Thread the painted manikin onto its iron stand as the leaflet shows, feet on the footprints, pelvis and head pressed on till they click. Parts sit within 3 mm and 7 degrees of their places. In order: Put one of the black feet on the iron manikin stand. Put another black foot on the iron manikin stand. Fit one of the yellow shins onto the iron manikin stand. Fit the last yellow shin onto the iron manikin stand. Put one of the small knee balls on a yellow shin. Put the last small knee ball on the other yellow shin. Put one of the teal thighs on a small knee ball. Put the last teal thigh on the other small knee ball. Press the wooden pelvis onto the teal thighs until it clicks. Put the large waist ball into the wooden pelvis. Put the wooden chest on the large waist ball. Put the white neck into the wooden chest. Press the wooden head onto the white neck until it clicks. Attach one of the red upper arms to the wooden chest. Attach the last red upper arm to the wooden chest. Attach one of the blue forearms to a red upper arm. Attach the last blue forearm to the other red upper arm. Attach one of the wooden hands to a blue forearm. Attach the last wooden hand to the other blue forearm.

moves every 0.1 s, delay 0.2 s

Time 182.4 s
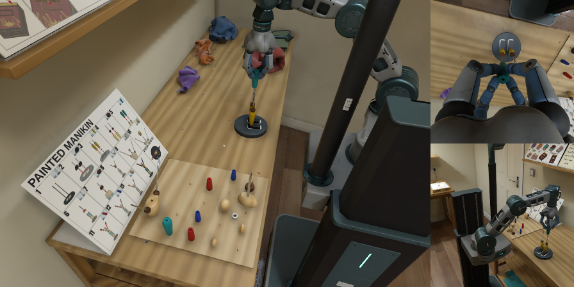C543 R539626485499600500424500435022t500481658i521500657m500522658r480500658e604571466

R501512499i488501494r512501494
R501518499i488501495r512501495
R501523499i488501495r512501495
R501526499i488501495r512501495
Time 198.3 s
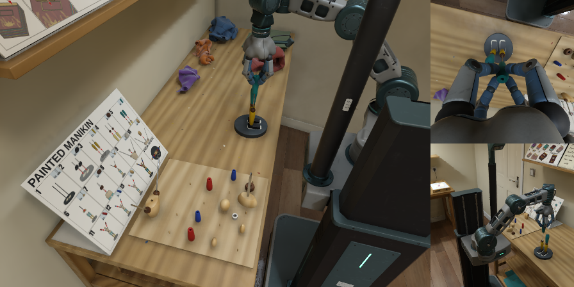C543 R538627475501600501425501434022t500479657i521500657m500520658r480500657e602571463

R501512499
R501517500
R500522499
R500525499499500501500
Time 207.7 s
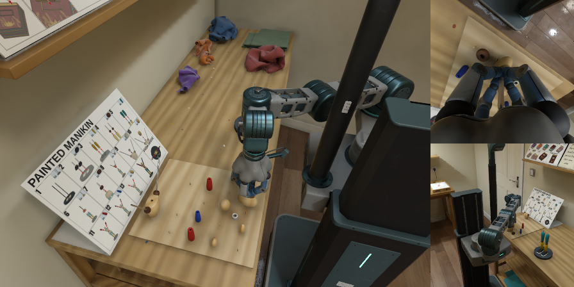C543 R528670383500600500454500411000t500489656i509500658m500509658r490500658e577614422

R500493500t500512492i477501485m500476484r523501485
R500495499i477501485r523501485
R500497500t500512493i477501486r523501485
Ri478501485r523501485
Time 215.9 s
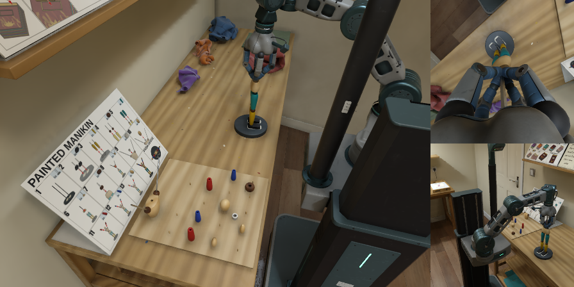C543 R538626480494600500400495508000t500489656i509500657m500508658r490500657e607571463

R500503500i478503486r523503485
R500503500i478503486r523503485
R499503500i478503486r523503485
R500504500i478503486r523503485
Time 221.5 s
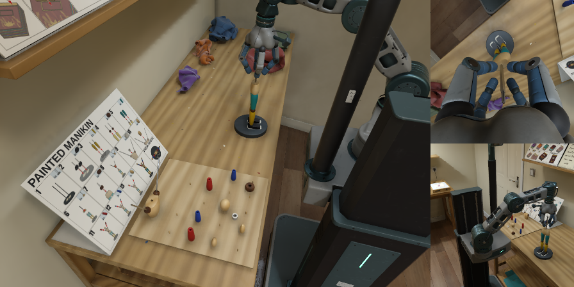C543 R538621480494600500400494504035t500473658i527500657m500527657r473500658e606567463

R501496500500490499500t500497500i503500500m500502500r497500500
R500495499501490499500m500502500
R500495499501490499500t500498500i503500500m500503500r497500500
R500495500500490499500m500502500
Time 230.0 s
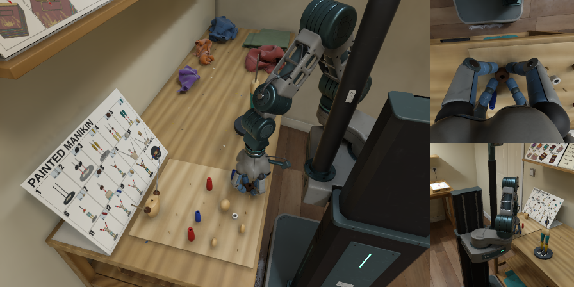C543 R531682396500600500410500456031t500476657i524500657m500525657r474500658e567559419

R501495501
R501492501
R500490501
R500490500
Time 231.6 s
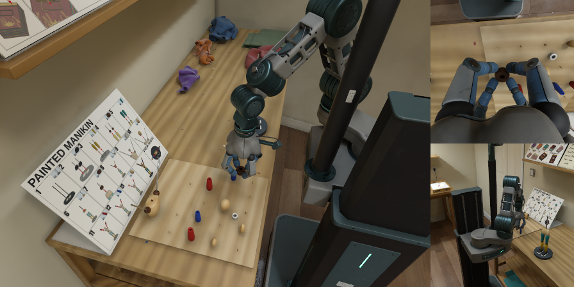C543 R522668404500600499410500456031t500476657i524500657m500525657r474500658e571555426

R492506505
R497508501
R499507500
hold
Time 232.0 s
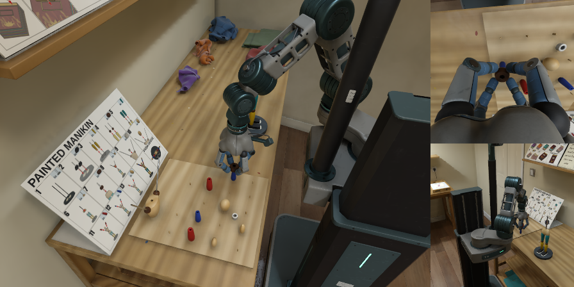C543 R517670407500600499410500456031t500476657i524500657m500525657r474500658e568557427

R501502500r502500499
hold
hold
R500497500
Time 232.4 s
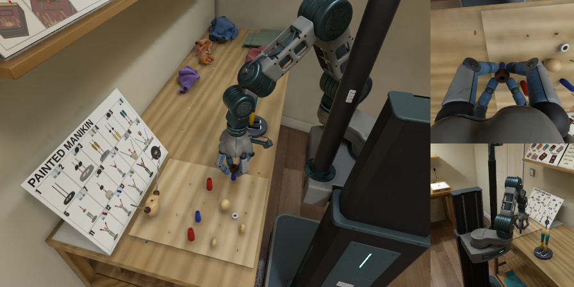C543 R517671407500600500410500456031t500476657i524500657m500525657r474500657e567557427

R500494500
R500492500
R500491500
R500489500
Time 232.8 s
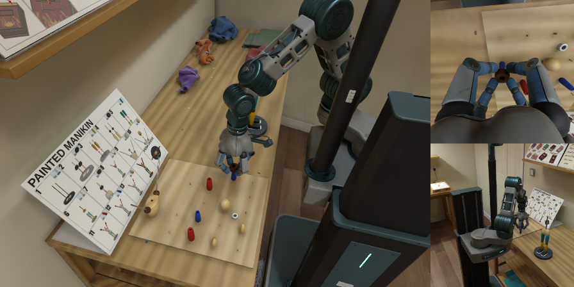C543 R517669407500600500410500456031t500476657i524500657m500525657r475500657e568556427

R500486500
R501482501r501500500
R501476502
R501469503
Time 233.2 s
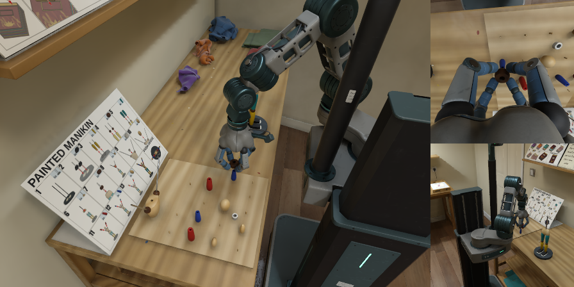C543 R517664407500600500410500456031t500476657i524500657m500525657r475500657e570555428

R502464502
R503460502
R503458502
R502456503
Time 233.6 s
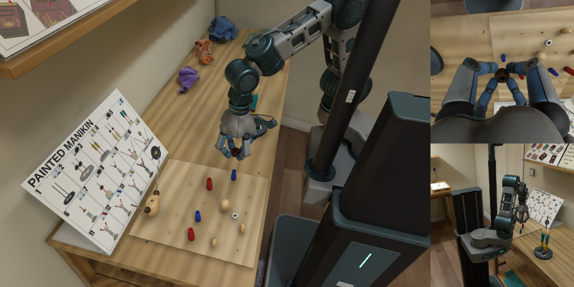C543 R518648408500600499410499456031t500476657i524500657m500526657r474500658e579551432

R502454504
R501453505
R501453506
R501454507
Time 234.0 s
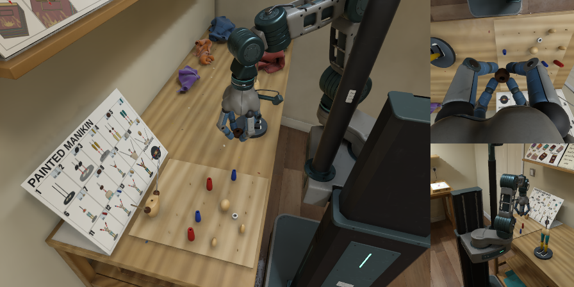C543 R519629410499600499410499456031t500476657i524500657m500525657r474500658e586548434

R502455508
R503458512
R504460517501499499500
R505465523501498499500
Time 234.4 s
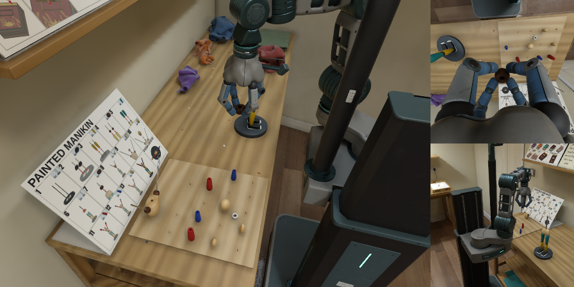C543 R520612413499600499410499456031t500476657i524500657m500525657r474500658e588547436

R506470529500497500500
R508477537500496500500
R511484542500495500500
R512492543501495499500
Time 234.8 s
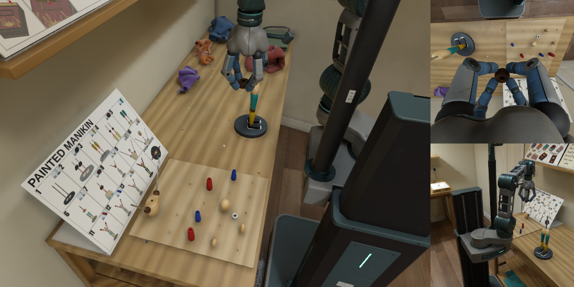C543 R522598424499600500412499453031t500476657i524500657m500525657r474500658e591547438

R513498541501495499500
R513500539500495500500
R514501538500496500500
R513500538501496500500
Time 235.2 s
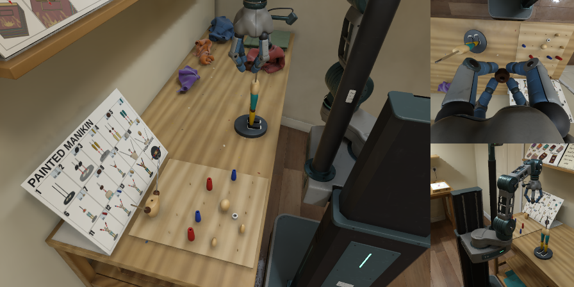C543 R527595441500600500416500446031t500476657i524500657m500525657r474500658e596546442

R511500539501496500500
R511499541500496500500r502500499
R511499541500496500500
R511500538500496500500
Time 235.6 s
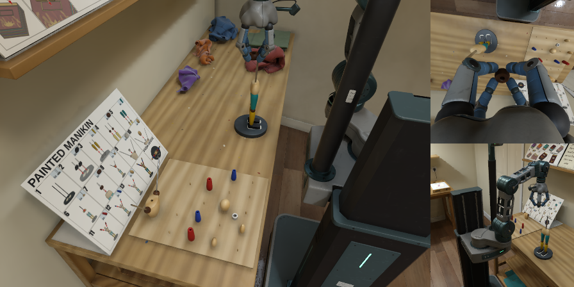C543 R532595458500600500419500441031t500476657i524500657m500525657r474500658e601546446

R511502534501497500500
R510503529501497500500
R508505524500497500500
R505509517
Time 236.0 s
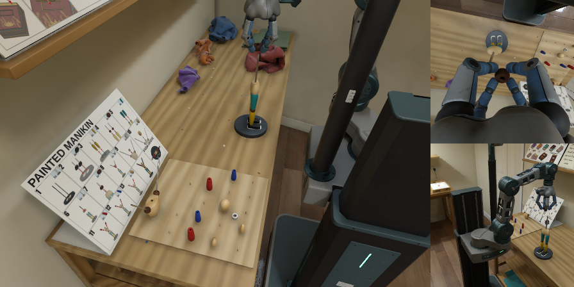C543 R537595474500600500423500437031t500476657i524500657m500525657r475500657e602547450

R502512511
R501511504501500500500m500498499
R500507501
R500504500
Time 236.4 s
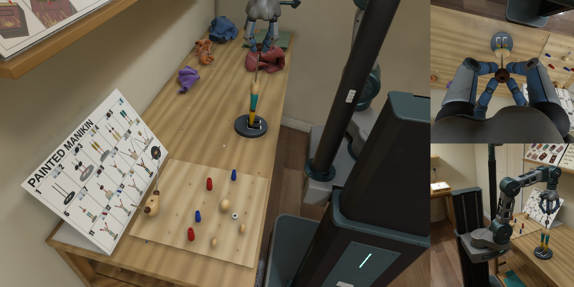C543 R538600480500600500424500435031t500476657i524500657m500525657r475500657e603547452

R500501500
Rm500499500
hold
hold
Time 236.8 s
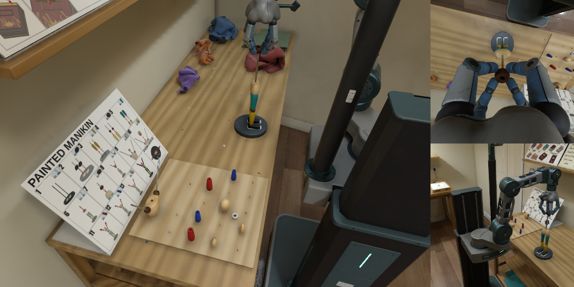C543 R538601480500600500424500435030t500476657i524500657m500525657r475500657e604547452

R500500500500500501500
Rr501500499
R501500499500500501500
R502500499500500502500
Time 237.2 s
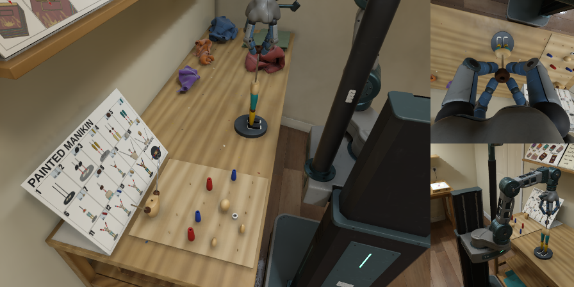C543 R538601480499600500424500435031t500476657i524500657m500525657r474500657e604547452

hold
R502500499500500502500e503503504
R501501499500500502500
R502501498500500502500
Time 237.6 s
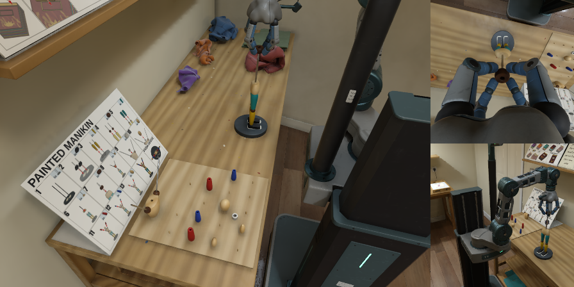C543 R539601480497600501424498435031t500476657i524500657m500525657r474500657e606548453

R501501499r501501500
R501502500500500501500r501501500
R501503500r501501500
R501504500r501501500
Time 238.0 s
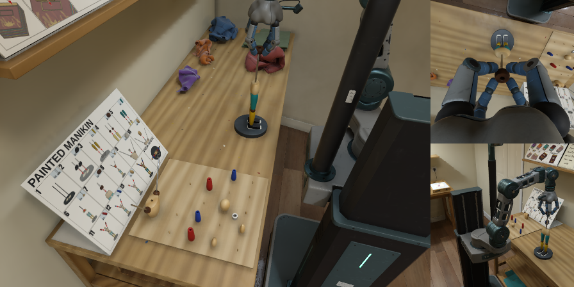C543 R539601480496600501424497435031t500476657i524500657m500525657r474500657e607549453

R500505500r501501500
R500506500r501501500
R500506500r502501499
R500506500r502501499
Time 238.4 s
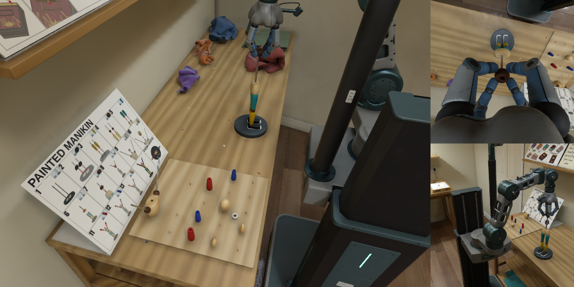C543 R539604480495600501424497435031t500476657i524500657m500525657r474500657e607551454

R500506500500500499500r502501499
R500507500499500498500r501501500
R500509500499500497500r501501500
R500510500r501501500
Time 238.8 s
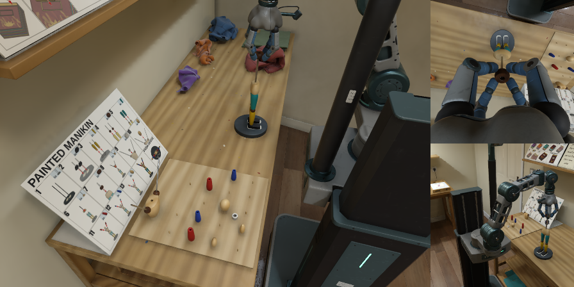C543 R539606480496600501424498435031t500476657i524500657m500525657r474500657e607553454

R500508499500500498500r502501499
R500506499r502501499
R500504500r502501499
hold
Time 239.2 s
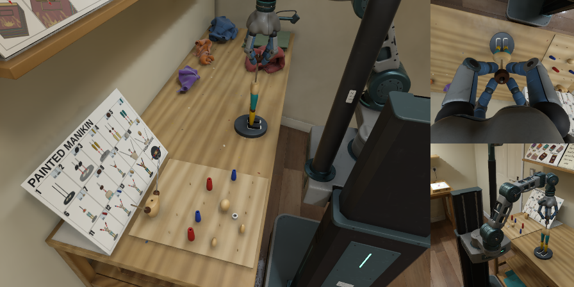C543 R539610480499600500424500435031t500476657i523500657m500525657r474500658e605554455

hold
R500499500
hold
hold
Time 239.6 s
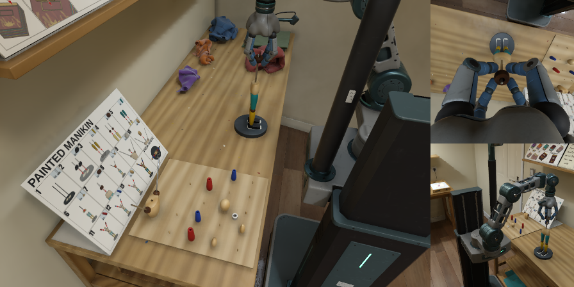C543 R539611480500600500424500435030t500476657i523500657m500525657r474500657e605555455

R499501500
R499503501
R499505501
R499506501
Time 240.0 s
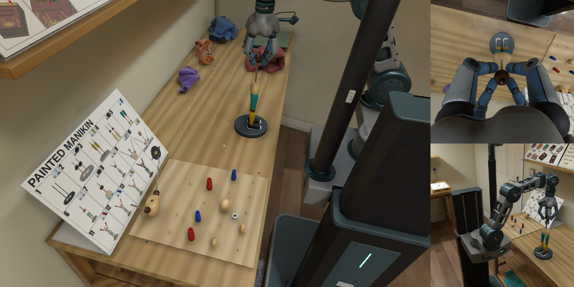C543 R539611480500600500424500435030t500476657i523500657m500525657r474500657e605555455

R500509500
R501512500
R501515500e495515496
R499517500
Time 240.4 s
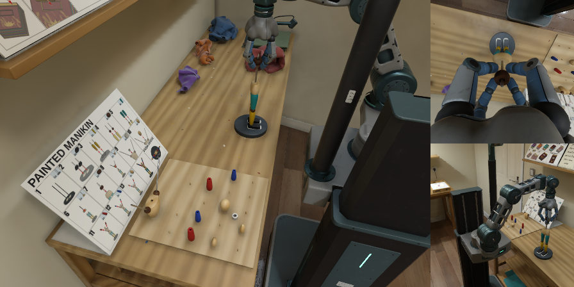C543 R539614480500600500424500435030t500476657i523500657m500525657r475500657e604557455

R499519499
R500519500
R500516500t500504501i496500501m500496501r503500501
R499514501
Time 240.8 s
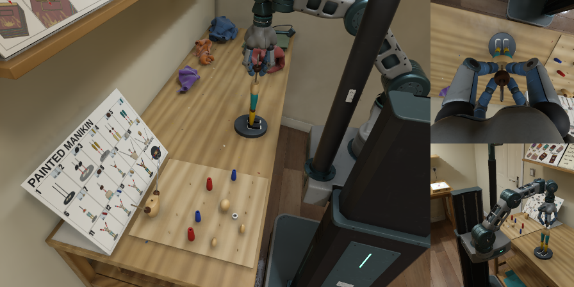C543 R539623480500600500424500435029t500476657i523500657m500524657r475500657e602567453

R500510501t500504500m500495500r504500500
R501506501t500506500i495500500m500494500r505500500
Rt500506500i494500500m500494500r505500500
Ri494500500m500494500r505500500
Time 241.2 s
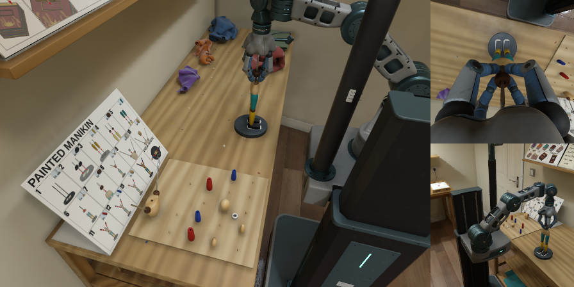C543 R539627480500600500424500435021t500480658i520500658m500520658r478500657e602571452

Rt500506499i494500499m500500499r505500500
Rt500506499i494500499r505500500
Rt500495500i506500499m500505499r496500500
R500500500t500484499i522500499m500516500r483500500
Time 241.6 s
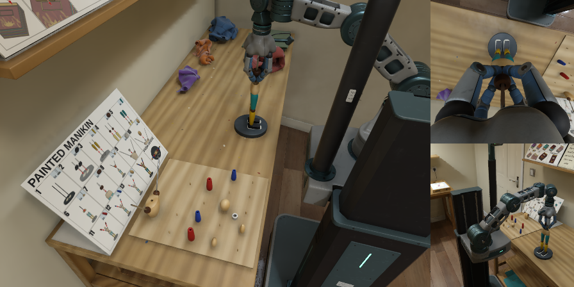C543 R539627480500600500424500435010t500487658i514500658m500516658r484500657e602571452

Rt500476499i529500498m500518500r479500500
Rt500481500i519500500r484500500
Rt500490501i507500500
hold
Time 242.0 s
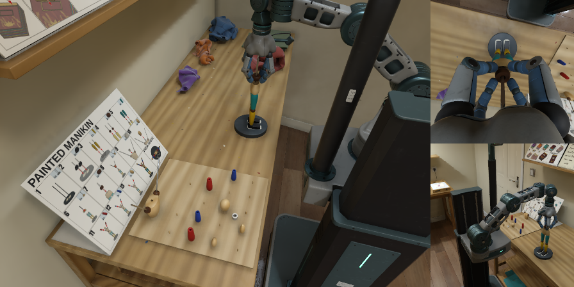C543 R539627480500600500424500435047t500467657i536500657m500533657r468500658e602571452

hold
hold
R500497500
R501492500t500499500i501500500m500501500r498500500
R501485500
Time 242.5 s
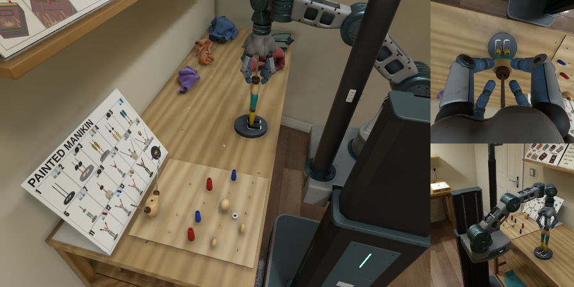C543 R539627480500600500424500435053t500464658i536500657m500536657r465500658e602571452

R500479500t500498500i502500501m500502501r497500500
R499475500i502500500m500502500
R499474499t500498500m500502500
R499480492
